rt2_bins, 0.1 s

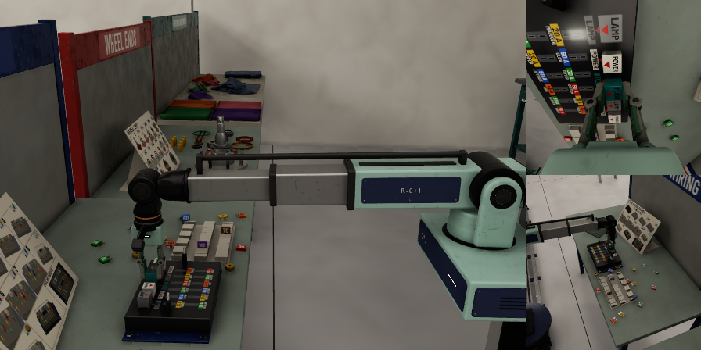R 832 -26 938, 0 -1 -100, 100 -1 0, 27. Base. Camera 556 1092 1578, 0 -95 -32, -100 -1 2

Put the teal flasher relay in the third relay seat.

0 129 128 125 128 128 128 216 128 128 128
